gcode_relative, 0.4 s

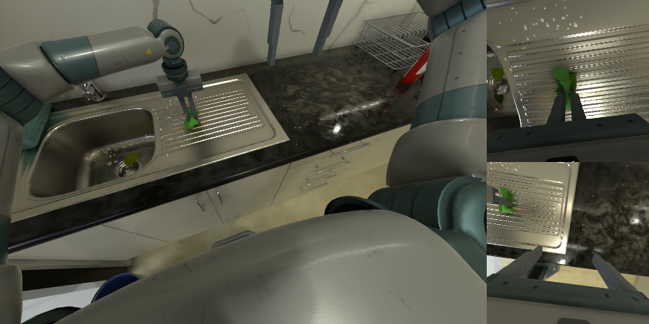R 515 -313 246, 0 0 -100, 0 -100 0, 128. L 638 0 15, 0 1 -100, 1 -100 -1, 12. Camera 120 -25 461, 49 -18 -85, -34 -94 0

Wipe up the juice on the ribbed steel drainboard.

T1 G91 G1 X0.1 Y0.1 Z0.0
T2 G91 G1 X0.1 Y-33.1 Z-1.1 A0.0 B0.0 C0.0 S5.9
